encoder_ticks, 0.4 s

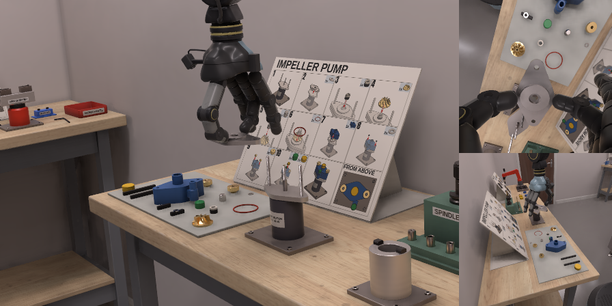R joints 25 43 -6 103 7 34 -71, 639 -323 1022, 0 0 -100, 81 58 0, 48, tips 0 -37 161, 30 95 176, 0 34 162, -30 96 176. Torso joints 681. Base. Camera 226 -1651 1334, 28 93 -24, 95 -31 -8
2330,2537,1982,3222,2128,2438,1246,48,0,-37,161,30,95,176,0,34,162,-30,96,176,681,0,0,2048

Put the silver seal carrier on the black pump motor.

2365,2559,1954,3168,2157,2475,1304,32,0,-28,157,30,95,176,0,24,159,-30,95,176,681,0,0,2048
